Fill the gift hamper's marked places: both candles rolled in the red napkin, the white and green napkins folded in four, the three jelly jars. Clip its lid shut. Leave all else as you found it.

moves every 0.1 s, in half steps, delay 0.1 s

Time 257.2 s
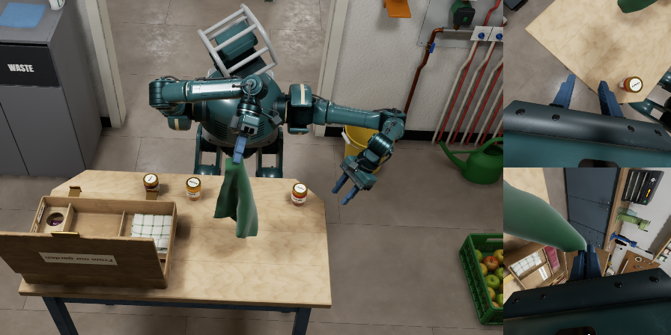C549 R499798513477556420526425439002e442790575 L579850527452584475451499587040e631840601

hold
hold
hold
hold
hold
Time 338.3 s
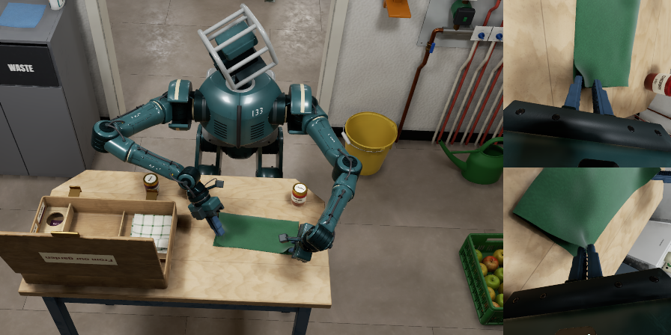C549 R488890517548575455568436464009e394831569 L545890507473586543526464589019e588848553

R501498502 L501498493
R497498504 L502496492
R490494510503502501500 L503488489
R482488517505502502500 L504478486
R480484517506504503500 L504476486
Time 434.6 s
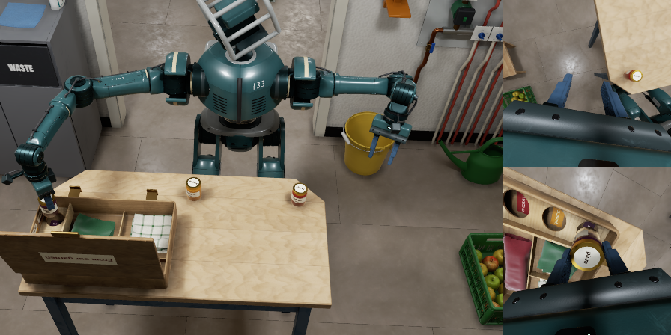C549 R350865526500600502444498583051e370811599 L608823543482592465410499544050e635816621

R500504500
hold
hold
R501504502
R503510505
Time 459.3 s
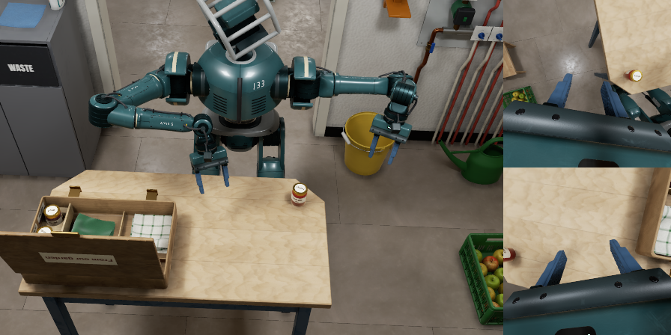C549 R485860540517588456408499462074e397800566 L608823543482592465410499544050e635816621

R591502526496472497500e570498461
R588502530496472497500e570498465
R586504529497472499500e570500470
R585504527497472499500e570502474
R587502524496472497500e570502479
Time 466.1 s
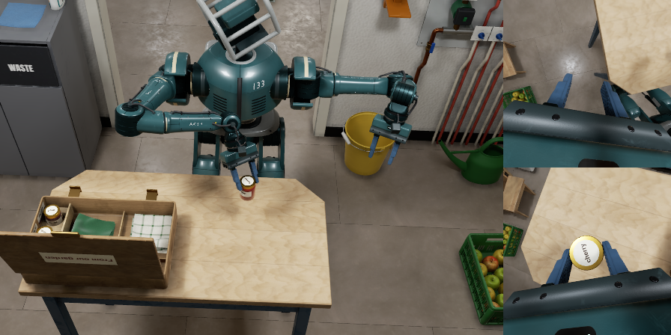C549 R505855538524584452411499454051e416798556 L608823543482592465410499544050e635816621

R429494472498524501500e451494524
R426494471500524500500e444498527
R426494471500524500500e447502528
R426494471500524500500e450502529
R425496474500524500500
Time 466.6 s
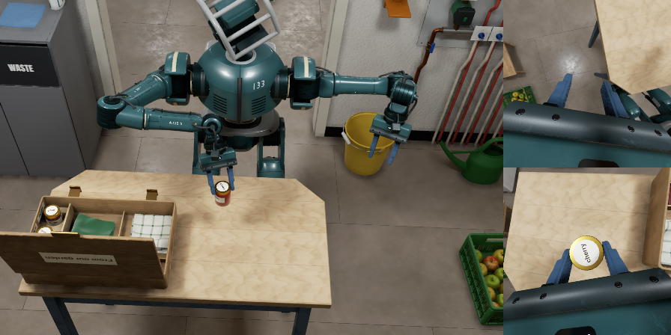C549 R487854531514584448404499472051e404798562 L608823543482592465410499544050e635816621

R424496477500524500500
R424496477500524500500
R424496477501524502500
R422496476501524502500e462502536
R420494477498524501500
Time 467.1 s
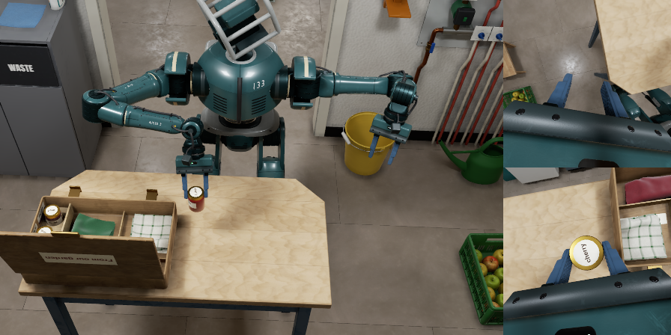C549 R466853524502584447400499495051e392800571 L608823543482592465410499544050e635816621

R423494478498524501500
R426496480500524500500
R429496477500522500500
R428496475500522500500
R431498476500524500500e481506524
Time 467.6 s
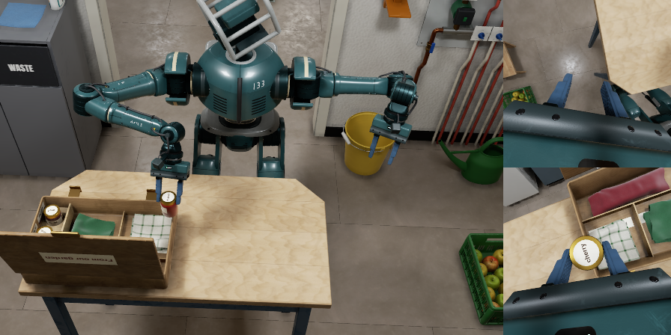C549 R445852518490584447401499517051e382803581 L608823543482592465410499544050e635816621

R431500476500524500500e484502522
R431498476498522501500e486502521
R431498476498522501500
R428498475500524500500
R428500475500524500500
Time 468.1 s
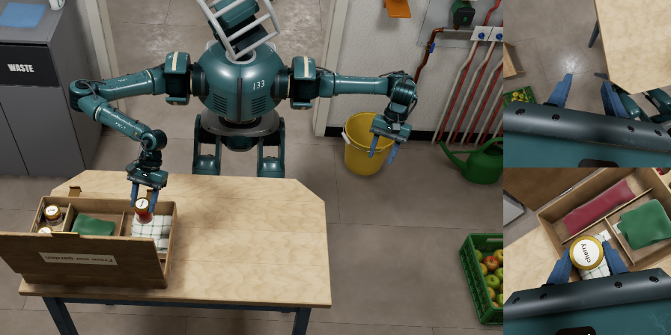C549 R425852511479584450407499538051e378804587 L608823543482592465410499544050e635816621

R428500475500522500500
R429500477500522500500
R427500478500522500500
R425498479498524501500e497500506
R425498479498524501500e499496503
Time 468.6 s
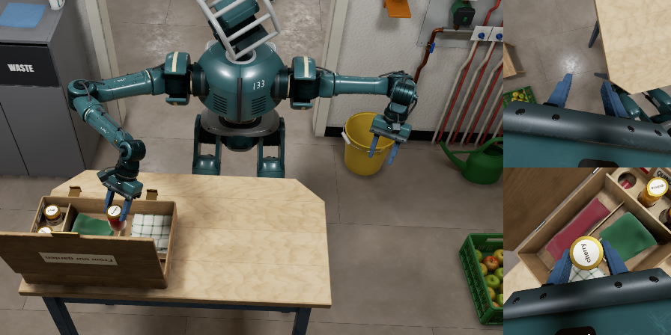C549 R405853504469584457418499557051e375807590 L608823543482592465410499544050e635816621

R429500481500522500500e500500500
R428500479500522500500e501504497
R427500478499522503500e503500494
R430500478499522503500
R432500479500522500500
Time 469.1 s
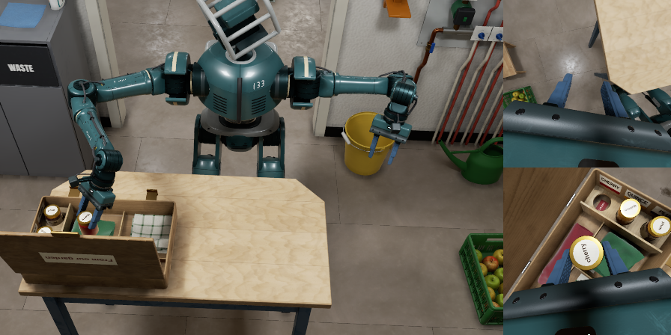C549 R384853498459584464432498573051e376807589 L608823543482592465410499544050e635816621

R437502479500518500500
R442502476498514501500
R443500478498514501500
R441500479500514500500
R439502476500512500500
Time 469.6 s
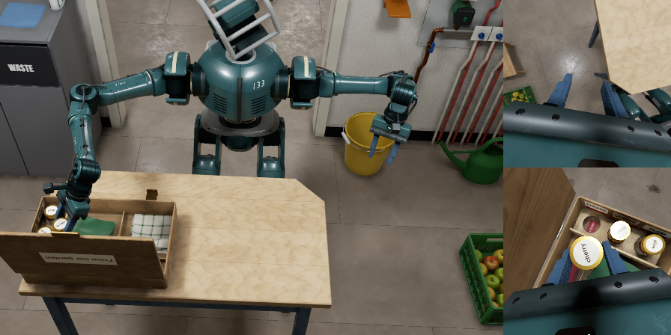C549 R367854493454584471445498583051e378808585 L608823543482592465410499544050e635815621

R440504473500512500500e522496473
R440504473498512501500
R443502474498512501500
R456510481
R472518485501504502500
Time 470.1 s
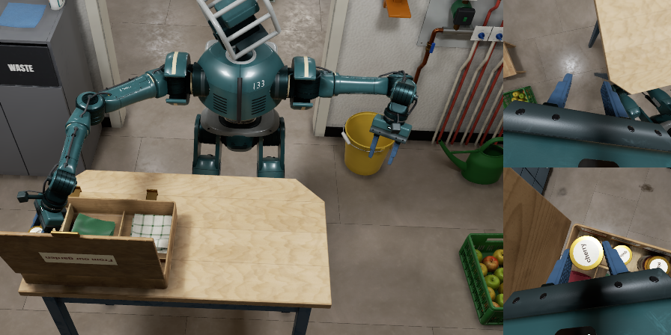C549 R351855486452585477454499589051e384808577 L608823543482592465410499544050e635816621

R478522489
R483522489
R490524494
R496526497
R500524500
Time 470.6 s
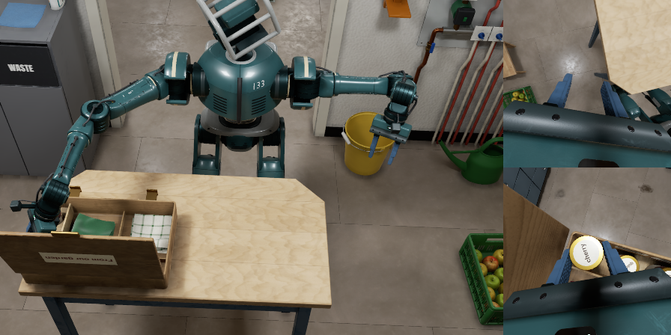C549 R346862483451584477455498590051e388812572 L608823543482592465410499544050e635816621

R500524500
R500524500
R500522500
R500512500
hold
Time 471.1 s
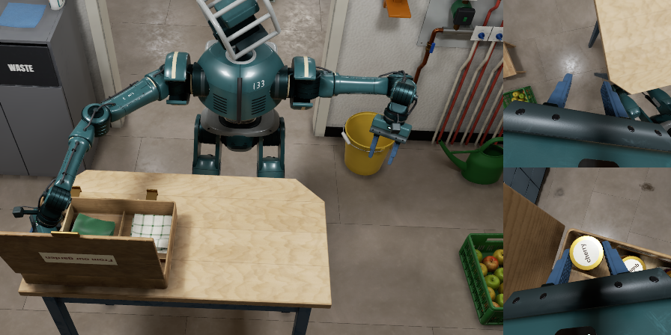C549 R346869483451584477455498590051e388816571 L608823543482592465410499544050e635816621

hold
R503504501500502500500
R506508499
R506510499
R504508500
R503508501
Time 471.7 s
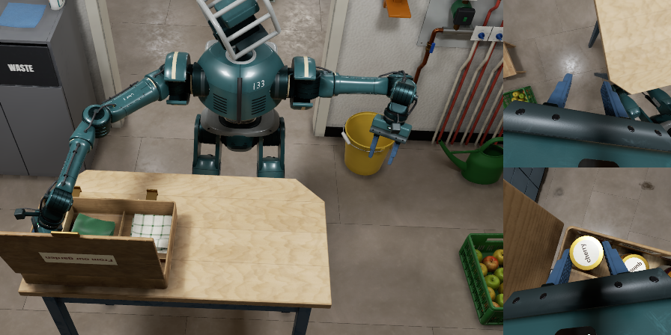C549 R346870483451584478456498590051e389816571 L608823543482592465410499544050e635816621

R502506499
R502504499
R500504500
hold
hold
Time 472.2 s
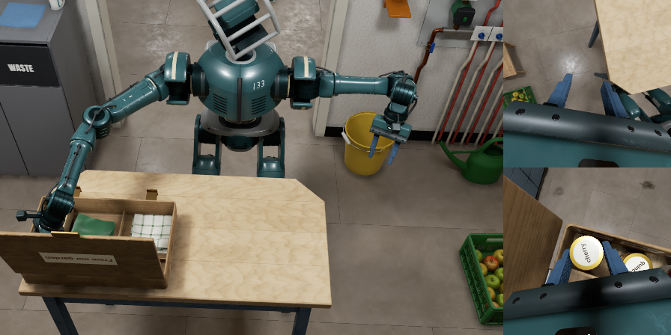C549 R347872483451584478456498590051e389817571 L608823543482592465410499544050e635816621

hold
R503500501
R502506499
R500510500
R500510500
R500508500
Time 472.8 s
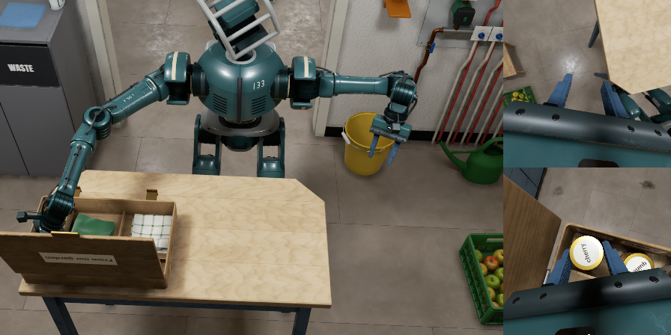C549 R347874483451584478456498590051e389818570 L608823543482592465410499544050e635816621

R502508499
R502510499
R500510500
R500510500
R500510500
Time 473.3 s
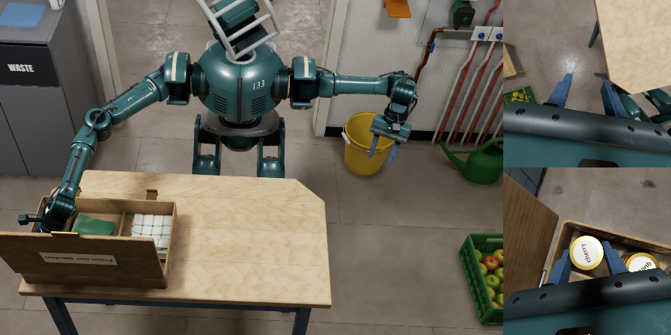C549 R347877483451584478456498590051e389819570 L608823543482592465410499544050e635816621

R500508500
R500508500
R500510500
R500510500
R500510500
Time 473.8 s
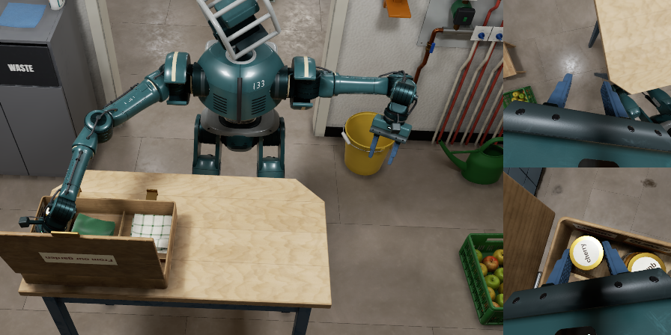C549 R347880483451584478456498590051e390821570 L608823543482592465410499544050e635816621

R500510500
R500500500
R500500500500500500500
hold
hold
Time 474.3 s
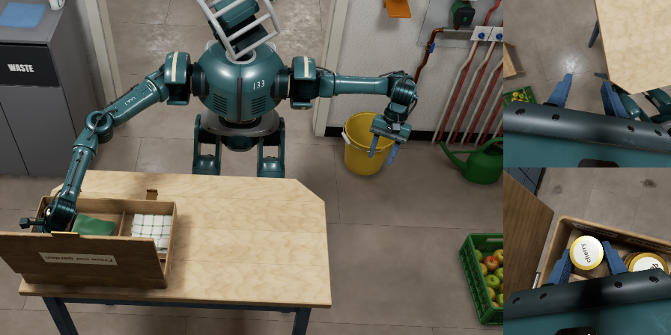C549 R347881483451584478456498590051e390821570 L608823543482592465410499544050e635816621

hold
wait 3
R500500500500500500515
R500500500500500500507
hold
hold
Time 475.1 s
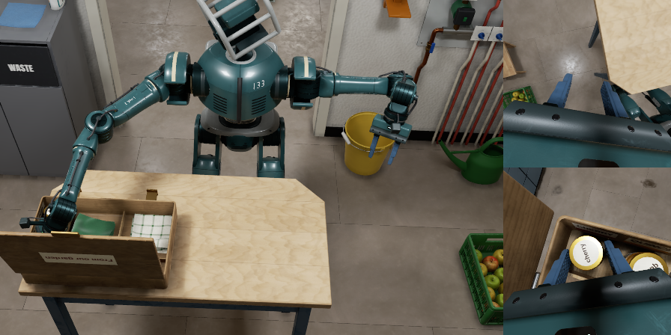C549 R347881483451584478456498590058e390821570 L608823543482592465410499544050e635816621

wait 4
L500498500
R500492500e498490501 L500490500e500490500
R500478500e498476501 L500478500e500478500
R500462500e498464501 L500466500e500466500
R500452500e496458502 L500454500e500458496
R500450500e496456502 L500448500e500456496
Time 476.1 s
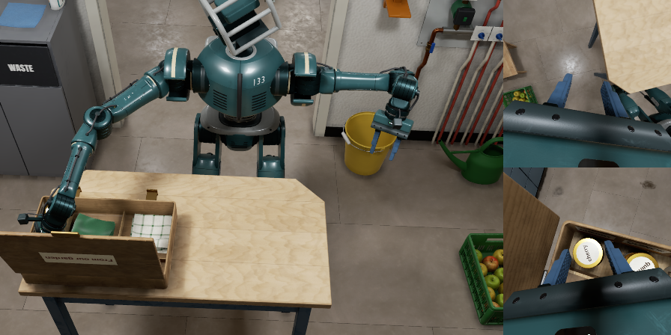C549 R347874483451584478456498590058e390817570 L608817543482592465410499544050e635811620

R500456500e498458501 L500456500e499458498
R500458500e498458501 L500458500e500460500
R500460500e498458501 L500460500e500460500
R500462500e498460501 L500462500e500460500
R500464500e500462500 L500464500e501460502
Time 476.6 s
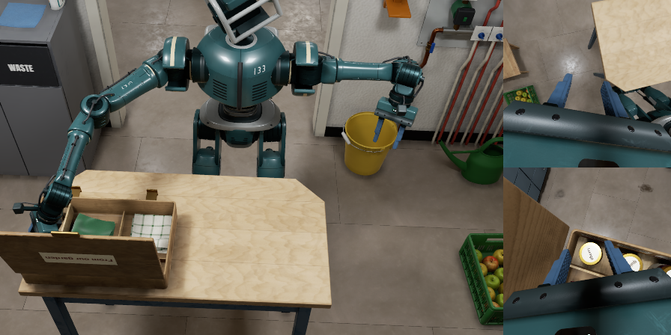C549 R347862483451584478456498590058e390805570 L608804543482592465410499544050e635800620

R500462500e500460500 L500460500e500460500
R500460500e500460500 L500460500e500460500
R500462500e500460500 L500462500e501460502
R500470500e500464500 L500472500e501462506
R500484500e502478499 L500484500e501474506
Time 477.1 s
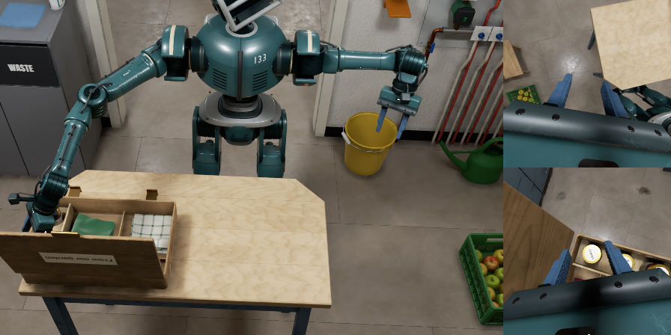C549 R347852483451584478456498590058e390794570 L608794543482592465410499544050e635789620

hold
hold
hold
hold
R502498499500498500504
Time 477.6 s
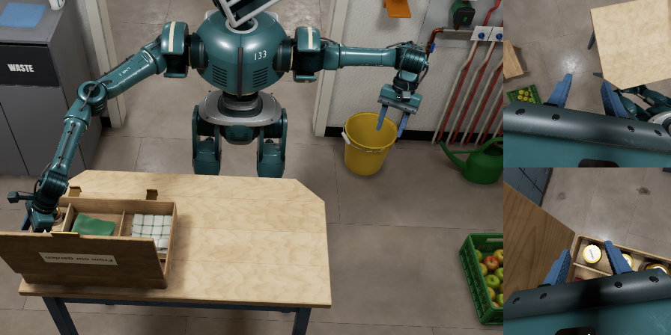C549 R347851483451584478456498590058e390791570 L608793543482592466410499544050e635786621

R508490502498486501500
R517482507498472501500
R519480510498466501500
R521480509498466501500
R521480509498466501500
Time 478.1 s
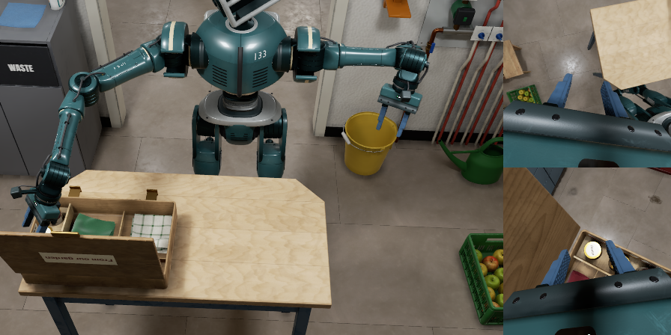C549 R351847484455583467439499579062e383789577 L608793543482592465410499544050e635786621

R520480508498466501500
R519480510500466500500
R519480510500466500505
R519480510498466501500
R521480509498466501500
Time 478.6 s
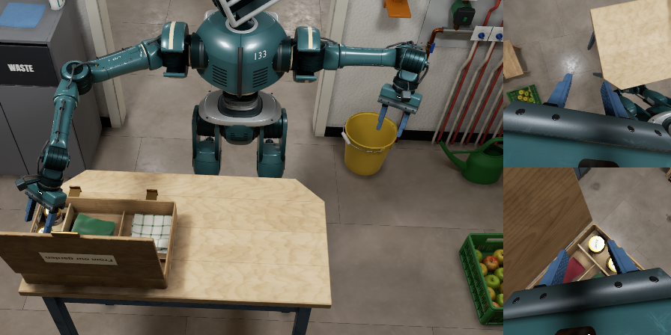C549 R357841487469582452415498553067e374787590 L608793543482592465410499544050e635786621

R521480509500466500500
R523480508498466501500e488492529
R524482510497466499500e488494524
R521482509500466500500e492496523
R522476502501470506500
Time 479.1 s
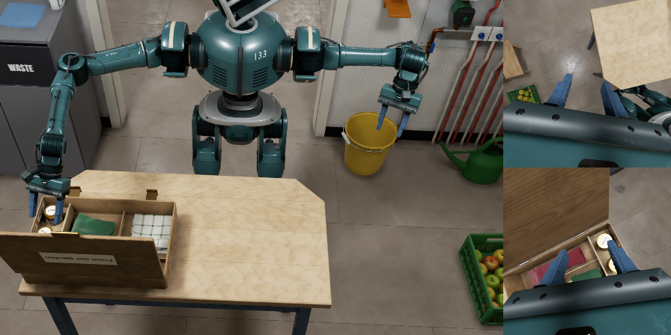C549 R363837489484581444403499526067e371786596 L608793543482592465410499544050e635785621

R526474493501472515500
R525472487502474517500 L500500500
R522472486502474517500
R522472486502474517500
R522470486502474517500
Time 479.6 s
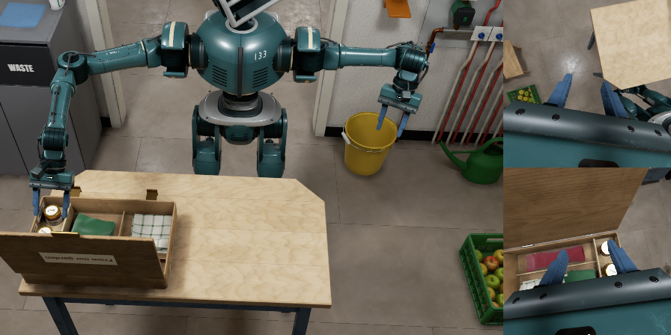C549 R370829487488581442401485500067e371785596 L608793543482592465410499544050e635786621

R523468488502476517500
R525470487500476518500
R523470488500474518500
R523470488502474517500
R523470488502474517500
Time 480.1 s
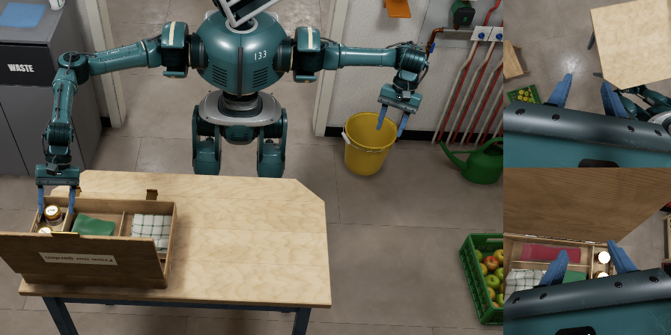C549 R376821484489579440408469476067e373782593 L608793543482592465410499544050e635786621

R524472490502474517500
R522472491502474517500
R523472488502474517500
R520476483500474518500e511484483
R517478477499474519500e512482484
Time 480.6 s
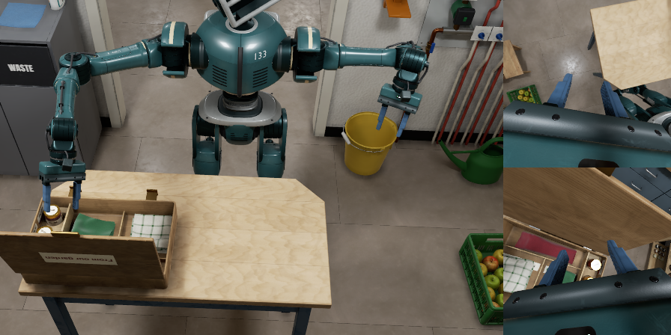C549 R383813480491579439423456454067e375780589 L608793543482592465410499544050e635786621

R516478475499474519500
R516478475499474519500
R514476475497474520500
R513478477497474520500
R511478478499474519500
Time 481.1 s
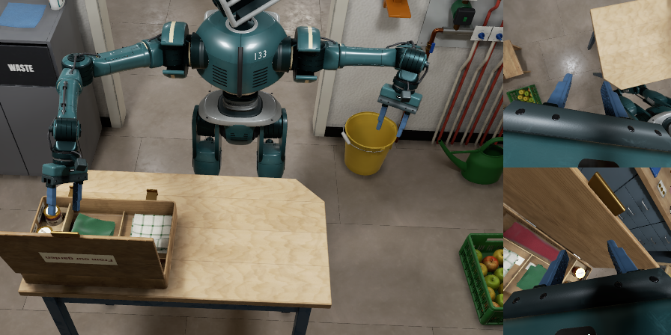C549 R387807474492576436446443438067e379776584 L608793543482592465410499544050e635785621

R513478477499474519500
R515478476499474519500
R517478477497474520500
R517480477497474520500
R515480476499474519500
